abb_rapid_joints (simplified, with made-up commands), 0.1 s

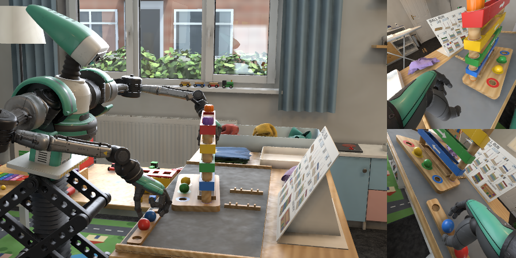R joints 60 91 -70 130 70 -37 16, 413 -259 42, -4 6 -100, 86 50 0, 47, tips 15 16 124, 24 78 125, 7 78 125, -10 40 66, -21 39 59. L joints 99 81 -94 94 123 -54 -19, 509 319 132, -19 -35 -92, -89 46 0, 32, tips 14 -14 124, 15 -80 125, 6 -44 74, -10 -40 66, -21 -39 59. Torso joints 190. Base. Camera 731 -1541 549, -14 97 -19, 99 15 1
T_ROB_R: MoveAbsJ [59.5,91.1,-69.6,130.5,70.3,-37.2,16.3], v10, fine, tool0;
T_ROB_R: g_MoveTo 47.4;
T_ROB_R: Set_thumb [15.3,15.6,123.9];
T_ROB_R: Set_index [24.0,77.9,125.2];
T_ROB_R: Set_middle [6.6,78.1,125.2];
T_ROB_R: Set_ring [-9.9,40.1,65.9];
T_ROB_R: Set_little [-20.9,38.7,59.2];
T_ROB_L: MoveAbsJ [98.7,80.9,-94.2,94.5,123.4,-54.2,-18.7], v10, fine, tool0;
T_ROB_L: g_MoveTo 32.4;
T_ROB_L: Set_thumb [14.5,-14.3,124.2];
T_ROB_L: Set_index [14.6,-79.7,124.9];
T_ROB_L: Set_middle [6.4,-43.7,74.1];
T_ROB_L: Set_ring [-9.9,-40.0,65.6];
T_ROB_L: Set_little [-21.1,-39.2,59.1];
Set_torso [189.5];
Set_base [0.0,0.0,0.0];

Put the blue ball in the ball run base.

T_ROB_R: MoveAbsJ [59.3,90.9,-69.8,130.2,69.6,-37.0,16.5], v30, fine, tool0;
T_ROB_R: g_MoveTo 47.3;
T_ROB_R: Set_thumb [15.5,15.3,124.1];
T_ROB_R: Set_index [24.2,77.9,124.9];
T_ROB_R: Set_ring [-9.9,40.1,66.0];
T_ROB_R: Set_little [-20.7,38.7,59.3];
T_ROB_L: g_MoveTo 32.6;
T_ROB_L: Set_thumb [14.4,-14.2,124.2];
T_ROB_L: Set_index [14.5,-79.7,124.9];
T_ROB_L: Set_middle [6.5,-43.8,74.0];
T_ROB_L: Set_ring [-9.9,-40.0,65.7];
T_ROB_L: Set_little [-21.0,-39.3,58.8];
Set_base [0.0,-0.1,0.0];
